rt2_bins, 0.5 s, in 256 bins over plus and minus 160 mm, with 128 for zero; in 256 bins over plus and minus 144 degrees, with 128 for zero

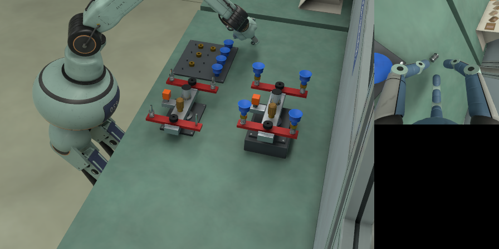R 498 399 65, 13 70 -70, 92 18 35, 34, tips 0 -25 146, 22 12 146, -21 12 147. Base. Camera 808 -1449 1230, -23 71 -66, 96 30 -1

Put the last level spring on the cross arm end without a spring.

0 129 131 126 130 128 128 195 128 128 128 128 128 128 128 128 128 128 128 128
